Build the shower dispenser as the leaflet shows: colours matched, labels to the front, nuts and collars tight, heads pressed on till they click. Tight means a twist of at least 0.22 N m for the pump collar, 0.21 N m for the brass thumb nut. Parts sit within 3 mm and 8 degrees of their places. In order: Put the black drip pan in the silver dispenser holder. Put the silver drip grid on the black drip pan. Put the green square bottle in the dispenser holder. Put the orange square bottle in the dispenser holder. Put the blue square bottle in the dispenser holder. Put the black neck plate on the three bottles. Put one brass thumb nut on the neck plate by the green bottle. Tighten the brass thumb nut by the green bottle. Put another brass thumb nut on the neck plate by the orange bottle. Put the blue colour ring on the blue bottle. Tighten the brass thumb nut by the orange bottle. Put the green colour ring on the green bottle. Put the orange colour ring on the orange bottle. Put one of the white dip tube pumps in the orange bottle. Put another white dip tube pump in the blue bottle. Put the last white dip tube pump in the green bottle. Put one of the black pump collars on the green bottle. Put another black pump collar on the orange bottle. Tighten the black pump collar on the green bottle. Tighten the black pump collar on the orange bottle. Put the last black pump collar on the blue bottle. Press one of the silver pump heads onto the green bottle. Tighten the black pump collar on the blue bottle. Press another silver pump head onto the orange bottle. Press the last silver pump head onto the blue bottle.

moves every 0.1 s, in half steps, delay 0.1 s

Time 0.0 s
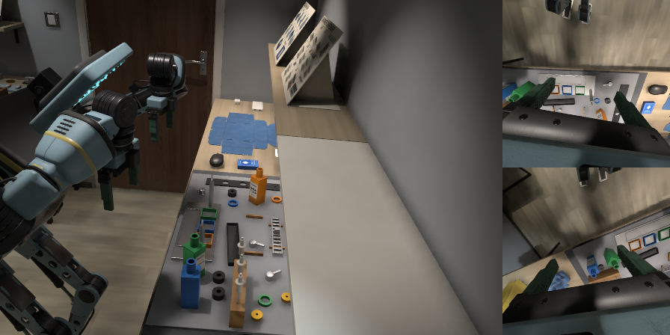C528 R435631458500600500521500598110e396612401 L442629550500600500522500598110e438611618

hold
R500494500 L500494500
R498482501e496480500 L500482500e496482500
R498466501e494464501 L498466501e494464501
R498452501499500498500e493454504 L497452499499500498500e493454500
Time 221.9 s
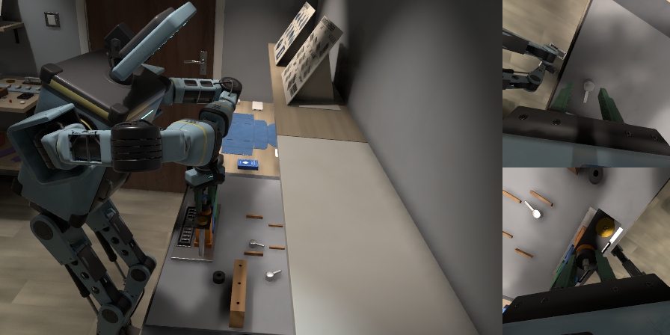C528 R481667506501600500424500435034e450589439 L472694583498599514598500519047e490622649

R499498503502526499500
R499498503502520499500
R501498502500514500500
R500498500500510500500
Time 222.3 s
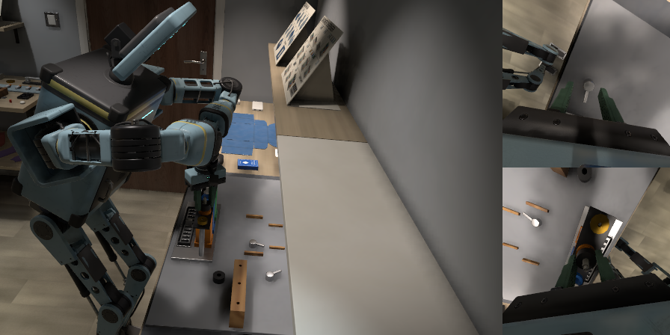C528 R481667506501600500415501447034e450589439 L472694583498599514598500519047e490622649

R500498500500510500500e498494501
R500498500500510500500e499490506
R500498500500510500500
R500498500500516500500
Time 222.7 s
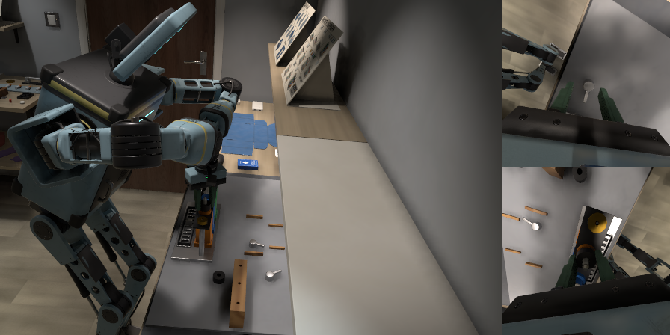C528 R481667506501600500412501453033e450587439 L472694583498599514598500519047e490622649

R500500500500522500500
R500500500500498500500
hold
hold
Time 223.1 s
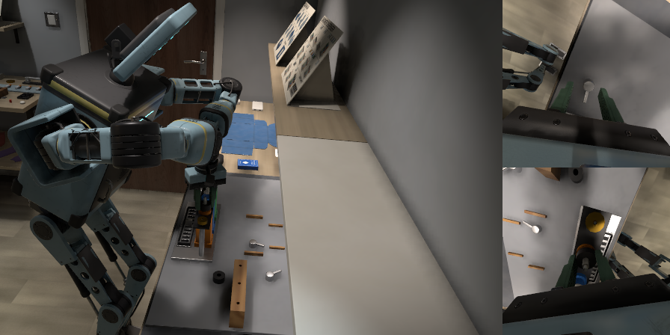C528 R481667506501600500411501455033e450588439 L472694583498599514598500519047e490622649

hold
hold
R500500500500510500500
R500500500500516500500
R500500500500512500500
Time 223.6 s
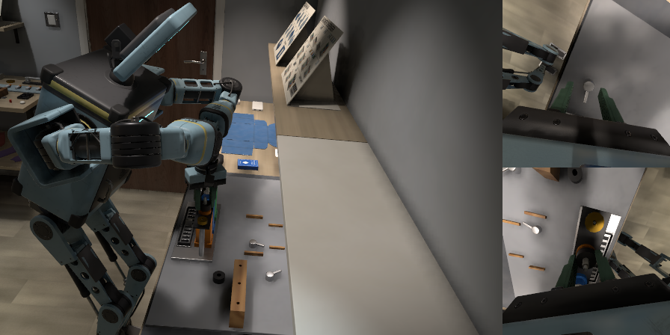C528 R481667506501600500408501460033e450587439 L472694583498599514598500519047e490622649

hold
hold
R500500500500504500514
R500500500500504500513
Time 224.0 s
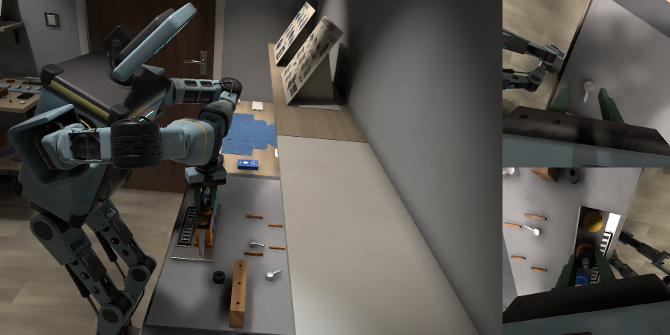C528 R481667506501600500408501462043e450587439 L472694583498599514598500519047e490622649

hold
hold
R500496500500500500500
R500480500500498500500
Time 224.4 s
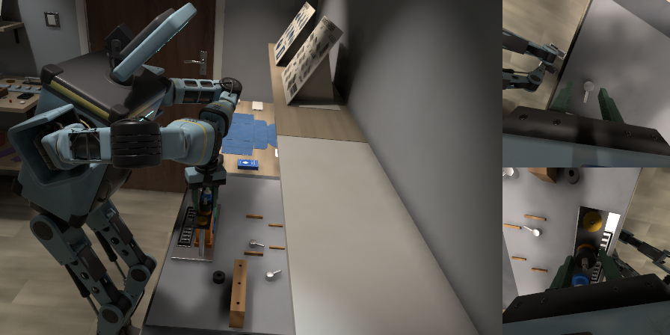C528 R481667506501600500407501463046e450587439 L472694583498599514598500519047e490622649

R500462500500496500500
R500450500
R501444497
R503456486500494500500
